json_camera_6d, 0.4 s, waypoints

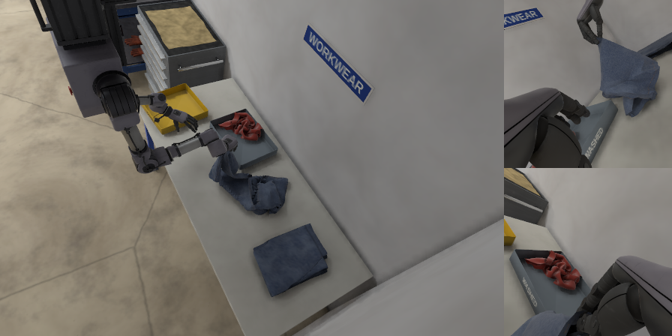R -134 -106 1672, -4 38 92, 47 -81 35, 0, tips 13 38 125, 21 50 125, 5 51 126, -11 47 122, -28 48 109. L -387 -224 1856, 27 62 74, -94 0 34, 96, tips 15 12 123, 26 -105 124, 5 -106 125, -16 -106 122, -40 -102 103. Base. Camera 2415, 16 -56 -81
{"right": {"position": [-0.134, -0.106, 1.672], "rotation": [-0.881, -0.450, 0.146, 0.471, -0.808, 0.355], "gripper": 0.000, "thumb": [0.013, 0.038, 0.125], "index": [0.021, 0.050, 0.125], "middle": [0.005, 0.051, 0.126], "ring": [-0.011, 0.047, 0.122], "little": [-0.028, 0.048, 0.109]}, "left": {"position": [-0.387, -0.224, 1.856], "rotation": [-0.216, 0.784, -0.581, -0.940, -0.005, 0.342], "gripper": 0.096, "thumb": [0.015, 0.012, 0.123], "index": [0.026, -0.105, 0.124], "middle": [0.005, -0.106, 0.125], "ring": [-0.016, -0.106, 0.122], "little": [-0.040, -0.102, 0.103]}, "base": [0.000, 0.000, 0.000]}

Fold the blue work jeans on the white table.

{"right": {"position": [-0.162, -0.081, 1.711], "rotation": [-0.887, -0.441, 0.134, 0.454, -0.787, 0.417], "gripper": 0.000, "thumb": [0.020, 0.077, 0.105], "index": [0.019, 0.027, 0.115], "middle": [0.005, 0.039, 0.120], "ring": [-0.011, 0.046, 0.122], "little": [-0.028, 0.048, 0.109]}, "left": {"position": [-0.387, -0.224, 1.855], "rotation": [-0.216, 0.784, -0.582, -0.939, -0.004, 0.343], "gripper": 0.096, "thumb": [0.015, 0.012, 0.123], "index": [0.026, -0.105, 0.124], "middle": [0.005, -0.106, 0.125], "ring": [-0.016, -0.106, 0.122], "little": [-0.040, -0.102, 0.103]}, "base": [0.000, 0.000, 0.000]}
